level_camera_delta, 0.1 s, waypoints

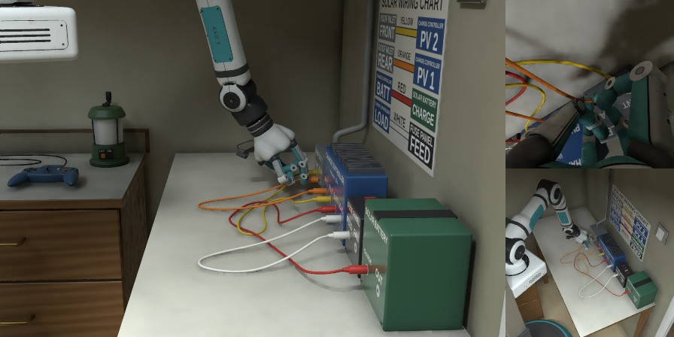R 110 412 1326, 57 82 3, 82 -57 4, 17, tips 0 28 100, 26 -8 108, 10 7 147, -7 7 147, -25 -8 109. Base. Camera 456, 0 28 96, 100 0 0

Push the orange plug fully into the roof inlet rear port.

R502499500500500500496t500500500i500500500m490501497r510501497l501500500 B500500500
